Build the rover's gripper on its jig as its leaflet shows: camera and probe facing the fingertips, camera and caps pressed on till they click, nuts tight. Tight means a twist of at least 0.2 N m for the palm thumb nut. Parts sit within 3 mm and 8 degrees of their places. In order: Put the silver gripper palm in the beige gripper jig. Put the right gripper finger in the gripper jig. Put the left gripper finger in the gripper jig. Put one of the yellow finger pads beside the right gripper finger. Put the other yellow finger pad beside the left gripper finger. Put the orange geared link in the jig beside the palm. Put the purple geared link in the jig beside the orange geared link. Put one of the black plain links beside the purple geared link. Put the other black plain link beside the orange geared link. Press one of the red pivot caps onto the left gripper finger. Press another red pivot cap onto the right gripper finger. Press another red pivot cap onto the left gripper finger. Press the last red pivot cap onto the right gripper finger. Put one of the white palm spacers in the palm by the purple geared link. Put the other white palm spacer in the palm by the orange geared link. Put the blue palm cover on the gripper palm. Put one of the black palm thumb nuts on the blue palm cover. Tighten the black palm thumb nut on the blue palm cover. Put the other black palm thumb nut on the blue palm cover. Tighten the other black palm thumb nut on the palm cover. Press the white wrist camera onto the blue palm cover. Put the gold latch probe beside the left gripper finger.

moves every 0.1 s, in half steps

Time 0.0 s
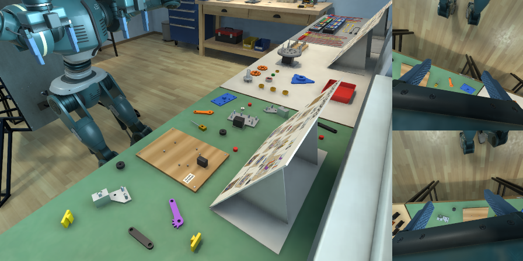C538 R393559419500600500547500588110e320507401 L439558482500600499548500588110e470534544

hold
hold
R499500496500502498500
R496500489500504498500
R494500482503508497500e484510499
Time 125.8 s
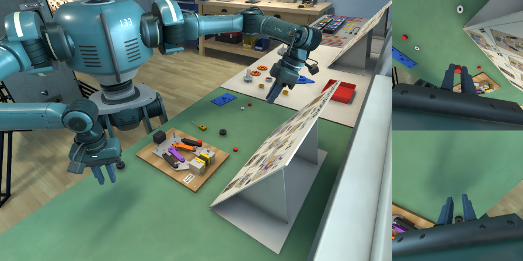C538 R434623350499600500402499481020e360558344 L558600416469595507477500403015e552551485

L423496486500612500500e513502450
L428498483500612500500e512502445
L431498479500614500500e509504439
L432498475500614500500e508504436
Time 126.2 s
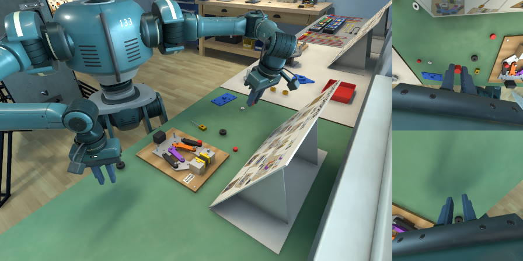C538 R434623350499600500402499481020e360558344 L543599412486595528412500453015e554552474

L433498471500614500500e504500431
L435498468500612500500e501498429
L436500464500610502500e499484428
Re500502500 L437500462500608502500e495466429
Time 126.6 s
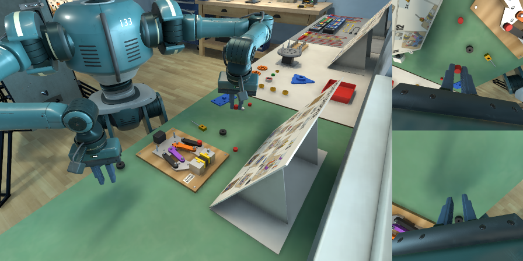C538 R434623350499600500402499481020e360558344 L528599405511595529406501534015e554550459

L435500459500606500500e490460430
L435502458500604500500e484462429
L434504455500598500500e484474433
L434508453500594502500e479490434
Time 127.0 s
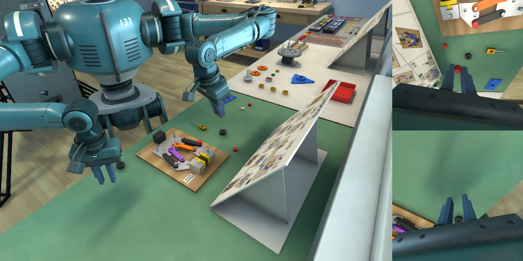C538 R434623350499600500402499481020e360558344 L514599395530595513455501589015e551543443

L433518451500590502500e477500436
L433532451500584500500e475508435
L433550451500576500500e471518434
L433566451500570502500e468528438
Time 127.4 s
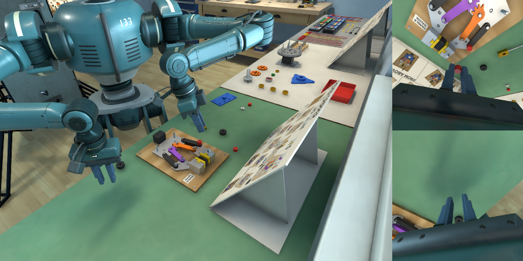C538 R434623350499600500402499481020e360558344 L499608385533594495514500599015e546544429

L435572451500562502500
L438568456500552502500
L448550464498538502500
L461532473498526500500
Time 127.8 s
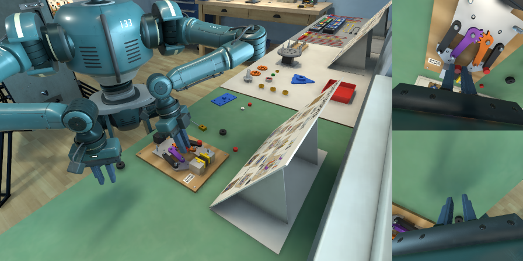C538 R434623350499600500402499481020e360559344 L487620376528594484548501588015e538551418

L477516483500512500500
L490506492500504500500
hold
L500500500
hold
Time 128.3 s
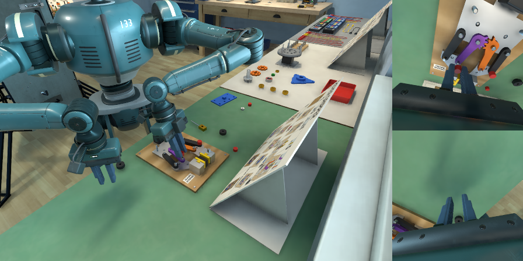C538 R434623350499600500402499481020e360559344 L485622375528594483551501586015e536552415

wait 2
L500502500
L500506500500502500500
L500510500
L500510500
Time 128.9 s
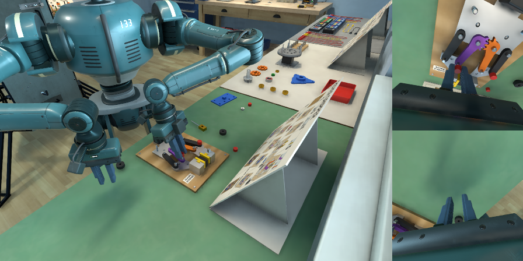C538 R434623350499600500402499481020e360559344 L485623375528594482552501586015e536553415

L500510500
L500510500
L500510500
L500510500
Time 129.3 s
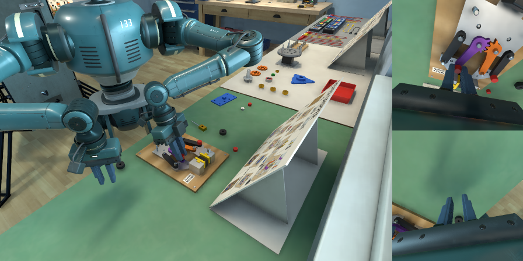C538 R434623350499600500402499481020e360559344 L485625375528594482552501586015e536554414

L500512500
L500510500
L500510500
L500510500502500502500
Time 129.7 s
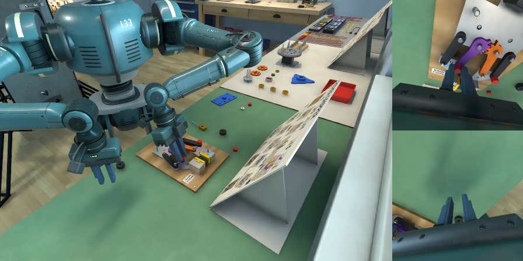C538 R434623350499600500402499481020e360559344 L485626374528594482551501586015e536554414

hold
hold
L500504500500500500514
R500498500 L500500500500500500507
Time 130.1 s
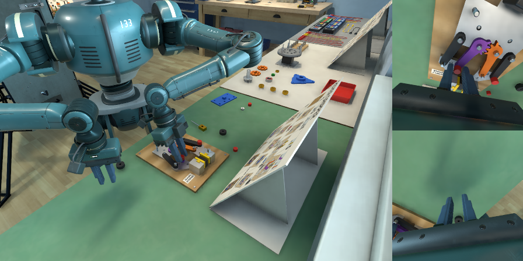C538 R434623350499600500402499481020e360559344 L485626374528594482551501586023e536555414

R498488500500496500500
R496476501500488500521 L502494500
R489470504500468500500 L502486500
R483468504500446500500 L504476501
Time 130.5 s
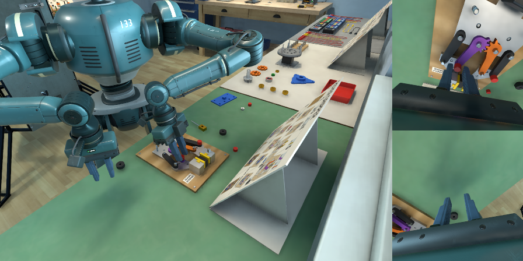C538 R433618350499600500406500465033e359557344 L485624375528594482551501586022e536554415

R474478505500424500500e477476503 L512462509500494502500
R470492508500410500500 L528456520502484502508
R467500509500402500500 L555468538503470507500
R465502509500400500500 L578490556504460509500
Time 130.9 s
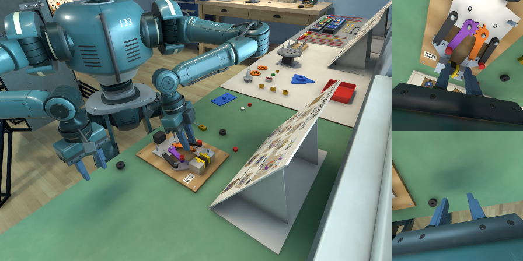C538 R426616352500600500449500414041e353554345 L494617381527596488537502593030e542550422

R467500509500398500500 L596500566504450511500
R467500509500398500500 L603502571505446513500
R466500507500400500500 L607502572503444513500
R466500507500400502500e469486510 L607502572501444513500
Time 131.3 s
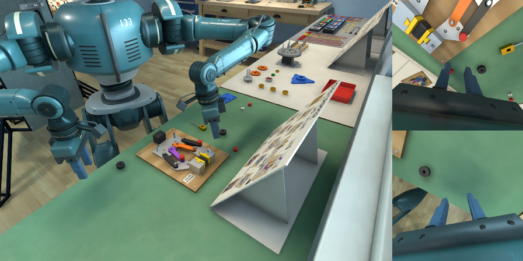C538 R419616354500600500520500402041e345553347 L516617395520598499498501600030e553550449

R465500509500398502500 L605500572499444512500
R465500509500398500500 L605500572497444514500
R466500507502400500500 L606500570495444513500
R466500507500400500500 L606500568496444511500
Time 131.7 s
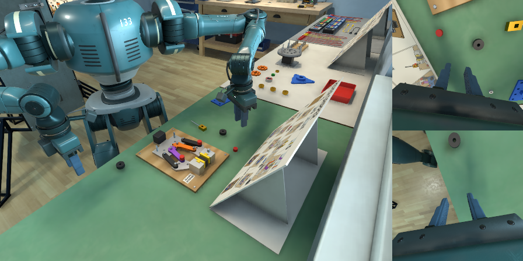C538 R411616356500600500582501442041e338551350 L539617410509600503457501590030e553550478

R467500509500398500500 L603500565496446509500
R465500509500398500500 L597502562494450509500
R466500507500400502500e470488516 L577516549494460507500
R468500507500404502500 L556528536495472503500
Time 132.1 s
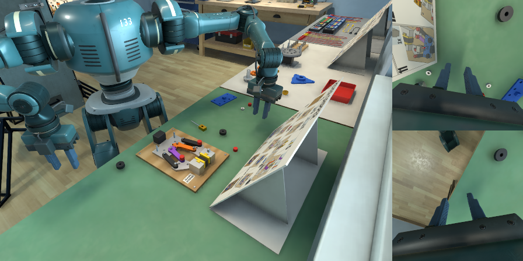C538 R404616358499600500599501513041e331550354 L558619422501600501430501571030e549550495

R474500507500416500500 L530530521498484502500
R478500506500434500500 L512524509
R485500503500458500500 L503512503
R492500500500478500500
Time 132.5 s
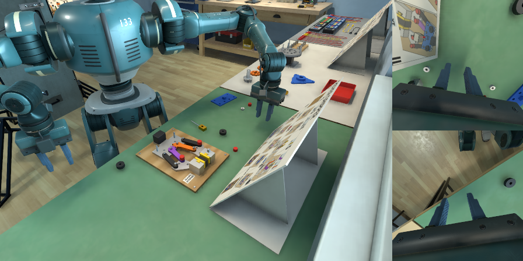C538 R400616359500600500585500553041e326550357 L561623424501600500427501568030e548550497

hold
hold
hold
B499500505
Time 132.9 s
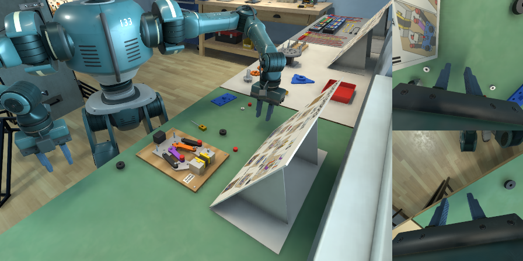C538 R400616358500600500584500554041e326550357 L561623424501600500427501568030e548550497

B497498518
L500500500 B493497536
R500500502 B491495552
B489495560
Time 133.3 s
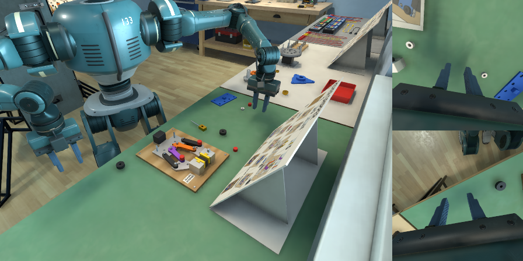C538 R409616359500600500577500564041e333550351 L561623443501600500419501559030e541550510

B489495560
B491495552
B494496537
B497498518
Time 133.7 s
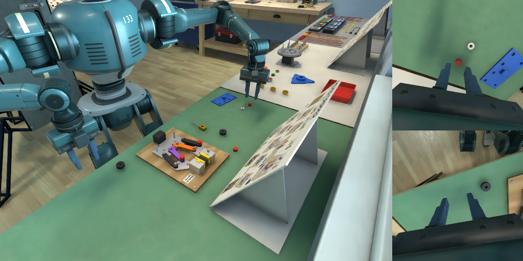C538 R419616361500600500568500574041e347550341 L558623465501600500412501547030e527550531

hold
hold
hold
L500500500500498500500
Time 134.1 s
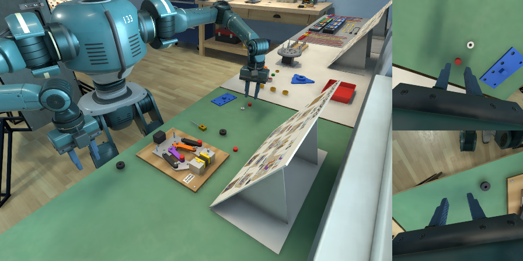C538 R419616361500600500568500574041e347550341 L558623465501600500412501547030e527550532

hold
hold
L498508498
L497518497500502500500
